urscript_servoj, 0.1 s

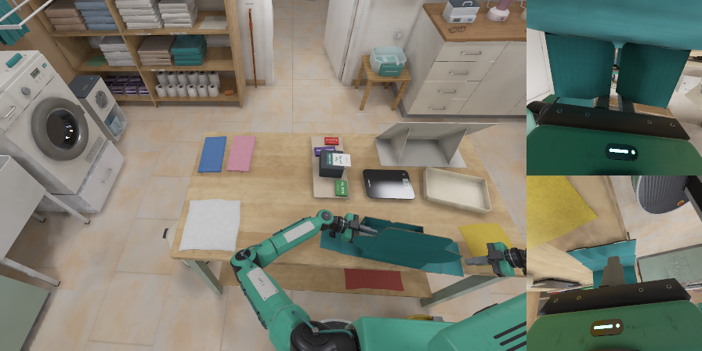R joints -1 89 -26 112 121 -50 100, 424 -397 928, 11 63 -77, -99 17 0, 0. L joints 47 33 -73 92 140 -45 85, 509 -44 953, -20 -97 -14, 98 -21 7, 14. Torso joints 704. Base. Camera 53 326 1988, 58 8 -81, 7 -100 -5
servoj([-0.0253, 1.5485, -0.4454, 1.9533, 2.1176, -0.8663, 1.7500]) # right
rq_move(255) # right
servoj([0.8276, 0.5774, -1.2684, 1.6099, 2.4463, -0.7927, 1.4812]) # left
rq_move(222) # left
set_torso([0.704])
set_base([0.000, 0.000, 0.0000])

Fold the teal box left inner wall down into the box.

servoj([-0.1024, 1.6654, -0.5494, 1.9622, 2.3404, -0.7300, 1.5009]) # right
servoj([0.8160, 0.5712, -1.2656, 1.5954, 2.4527, -0.8005, 1.4705]) # left
rq_move(217) # left
set_torso([0.703])
set_base([0.000, 0.000, 0.0001])
